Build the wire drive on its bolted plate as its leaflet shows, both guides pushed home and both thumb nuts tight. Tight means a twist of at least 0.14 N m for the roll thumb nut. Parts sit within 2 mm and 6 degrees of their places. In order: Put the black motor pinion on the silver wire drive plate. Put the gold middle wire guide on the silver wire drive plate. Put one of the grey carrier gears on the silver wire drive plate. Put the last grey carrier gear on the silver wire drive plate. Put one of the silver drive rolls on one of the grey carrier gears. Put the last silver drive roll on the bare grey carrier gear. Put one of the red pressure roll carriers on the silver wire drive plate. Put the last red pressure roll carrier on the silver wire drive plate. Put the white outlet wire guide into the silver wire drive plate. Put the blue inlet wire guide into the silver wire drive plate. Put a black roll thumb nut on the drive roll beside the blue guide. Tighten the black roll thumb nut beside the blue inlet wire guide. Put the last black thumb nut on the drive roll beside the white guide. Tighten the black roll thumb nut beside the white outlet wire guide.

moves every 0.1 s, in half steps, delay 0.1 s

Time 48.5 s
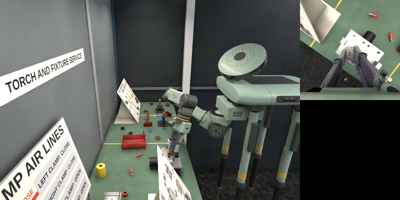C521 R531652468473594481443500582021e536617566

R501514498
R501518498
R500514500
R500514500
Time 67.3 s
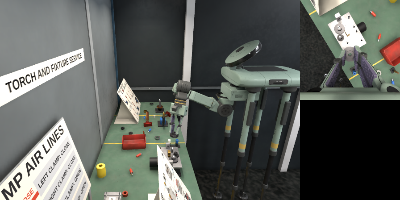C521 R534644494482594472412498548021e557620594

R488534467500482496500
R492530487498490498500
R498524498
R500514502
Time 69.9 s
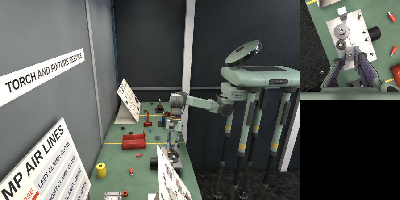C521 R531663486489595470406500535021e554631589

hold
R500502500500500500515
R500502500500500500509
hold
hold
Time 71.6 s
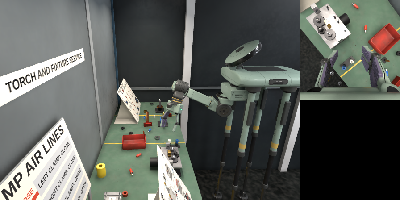C521 R527646517468591475424492565067e558620615

R489486608498530498500
R485486615500532496500
R485488613500532496500
R485490611498532496500
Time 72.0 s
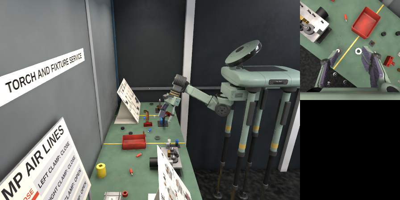C521 R525643541464591481441494581067e564619633

R485490611498532498500
R483490615500532498500e538506568
R483492615500532498500
R483496611500532498500
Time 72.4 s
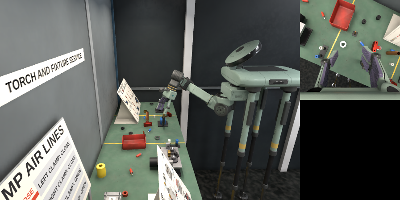C521 R522640565461591488462496592067e572620650

R483498613500532498500
R483496611498532498500
R483498613498532500500
R483500611498532500500e544514545
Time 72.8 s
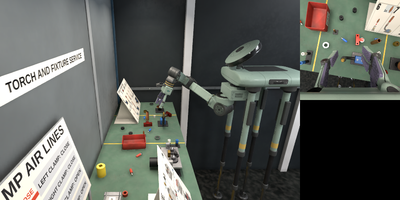C521 R518640590460591496485498599067e582622662

R483502609498532500500e541516539
R481506611498532500500e541514538
R483508613500532500500e542512535
R483508611500532502500
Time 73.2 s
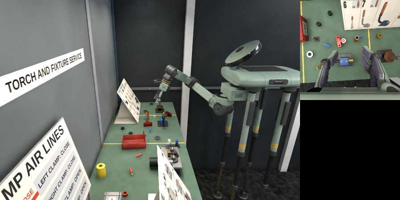C521 R515640614460591503509500600067e592625672

R483510613498532502500
R483512611496532502500
R485516609496532502500
R483518611498532502500
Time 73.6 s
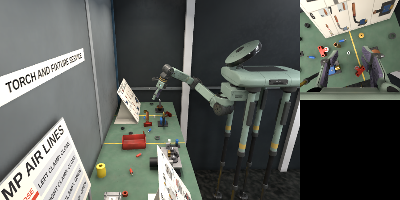C521 R511643638460591511533503595067e600628678

R483518613498532502500
R485522609496530502500
R484526607496530502500e514522513
R487528608498532500500
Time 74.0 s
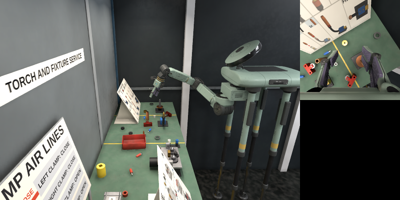C521 R508647662462591517553506584067e606630682

R486532606498532500500
R486536606498532498500
R486540602497532494500
R487544598499534490500
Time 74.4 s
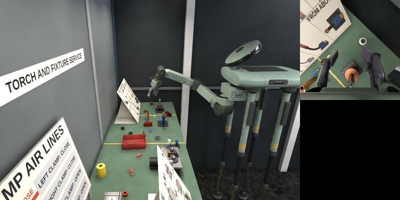C521 R505655686469592523572507569067e607634683

R490552584501532488500
R492558565501528488500
R495556539501518494500
R497546512502508498500
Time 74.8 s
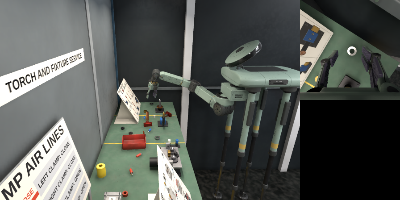C521 R504666703483595527586501551067e600636680

R500524500
hold
hold
hold
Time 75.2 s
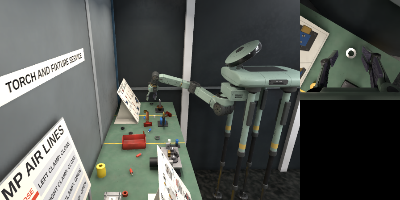C521 R503671704484595528587500550067e600639681

hold
R500514500500500500490
R502530500
R504540502
R504540502
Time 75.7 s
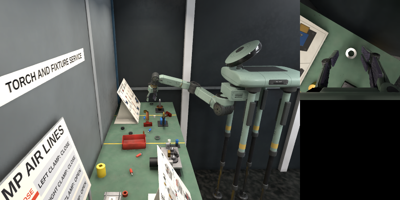C521 R504674704484595528587500550061e601640682

R502532502
R500524500500500500471
R500516500
R500508500
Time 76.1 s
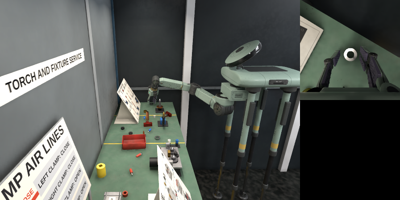C521 R504681704484594528587500550056e602644683

hold
hold
hold
hold
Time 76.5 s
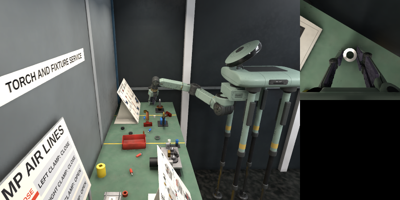C521 R504682704484594529587500550038e602644683

hold
R500498500
R500486500
R500474500
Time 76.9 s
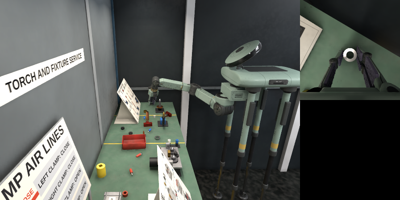C521 R504682704484594528587500550037e602644683

R500470500
R500474500
R500484500
hold
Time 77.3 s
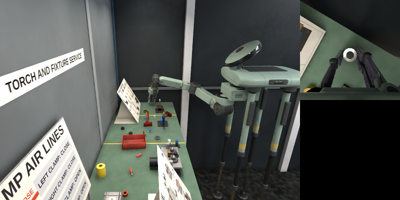C521 R504677704484595528587500550037e601641682

hold
hold
R496488480500492502500
R491476459501484506500e504502504
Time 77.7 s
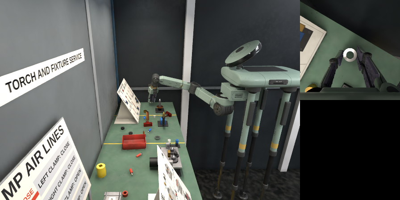C521 R504676703484594528587500550037e601641682

R484468433499476510500
R480468414499470512500
R480468402501466510500
R480468396503466508500
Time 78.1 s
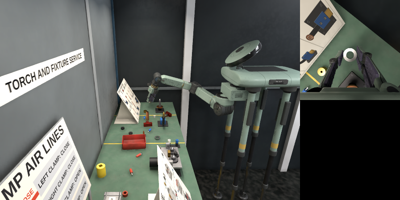C521 R500669688471593525575506566037e603641683

R482468395502466504500
R483470393502466502500
R487472391502466502500
R488474395504466502500
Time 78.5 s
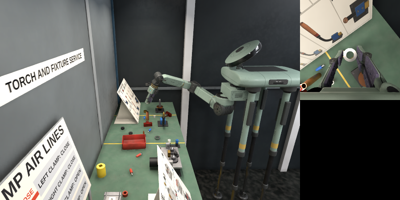C521 R496662665463591519555506583037e600638681

R489476393504468500500
R491476390504468500500
R495476388504466500500e461492472
R497478392504466500500
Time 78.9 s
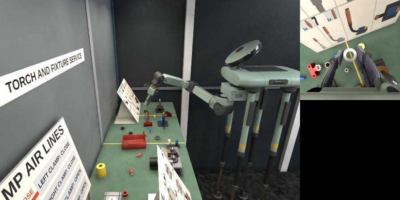C521 R494657641459590512534502594037e593635676

R499480389504466500500
R501482391504468500500
R505482389504468500500
R505484391504468500500
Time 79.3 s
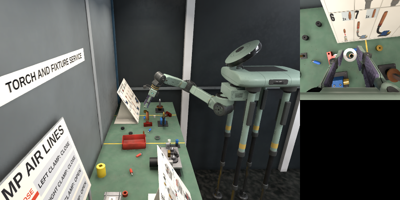C521 R494653617457590505509499600037e585632669

R507486390504466500500
R509488392506466499500
R513488390504468500500
R513488390504468502500
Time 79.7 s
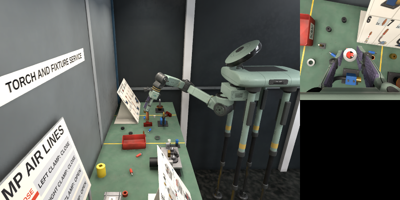C521 R496650593458591498484495599037e576629660

R515488391504468502500e462498448
R517490389504466502500e461496442
R517492391504468502500
R519492391504468502500
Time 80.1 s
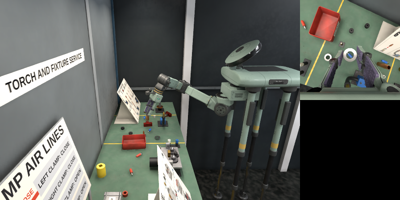C521 R499648569458590491461491591037e568627648

R523494389504466500500
R525494390504466502500
R526496394502468502500
R526496394502468502500
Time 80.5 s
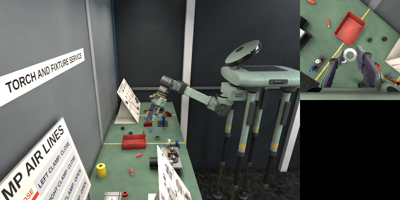C521 R504646545461591484439487578037e562624634

R528498392504466502500
R532498394504466502500
R534500391502466500500e484506419
R532500396502468500500e488508419
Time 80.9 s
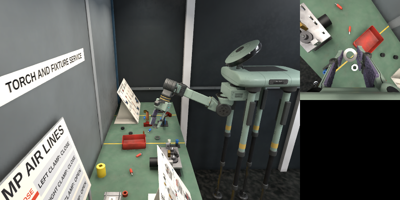C521 R510646521466591478422485560037e557623617

R536504393504466498500
R538504397504466498500
R540504395502466496500
R538508399501468492500
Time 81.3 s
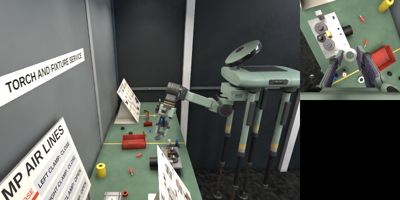C521 R518647498474593473409486538037e556624598

R542512398501466488500
R541514403501466488500
R536520415499468488500
R532524430499472488500
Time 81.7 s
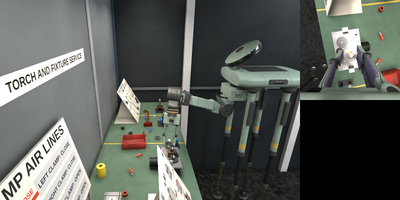C521 R527650476491595469401494513037e559626577

R521528455497482492500
R509528477498490496500
R503528494
R502526498
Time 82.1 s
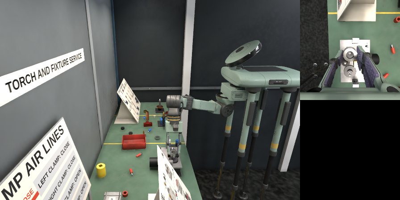C521 R531656468500595468400500500037e561630566

R500516500500500500500
hold
R500498502
hold
hold
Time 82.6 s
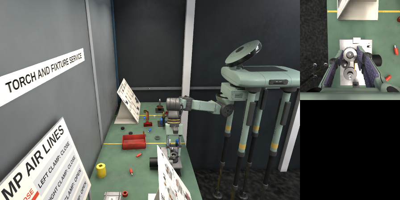C521 R531659468500595468400500500037e560632567

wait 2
R500500500
R500506500
R500512500
R500510500
hold
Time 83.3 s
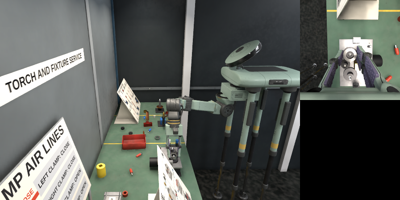C521 R531660468500595467400500500037e560632568

hold
hold
R500508500
R500514500
hold
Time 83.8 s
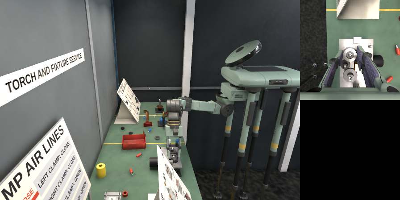C521 R531662468500595468400500500037e560633568

hold
R500500502
hold
R500502500500500500514
R500500500500500500509
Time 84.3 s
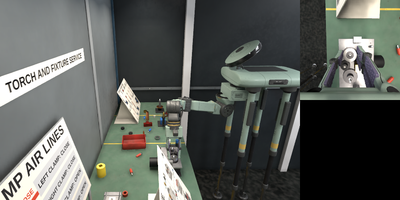C521 R531662468500595467400500500037e559634568

hold
R500500500
hold
hold
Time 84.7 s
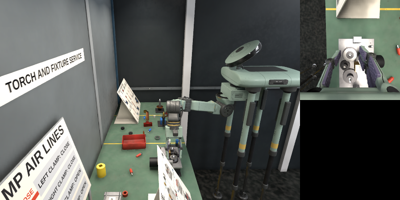C521 R531662468500594467400500500051e559634568

hold
hold
R500478500
R498454504500502500520
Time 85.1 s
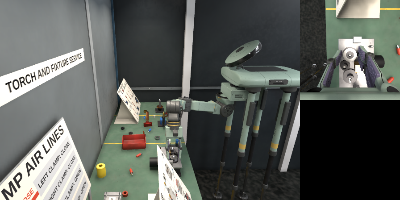C521 R531662468500595467400500500046e559634568

R496438519501516506500
R491440539501534512500
R484456568498546514500e481474577
R479476595494552515500e472484608
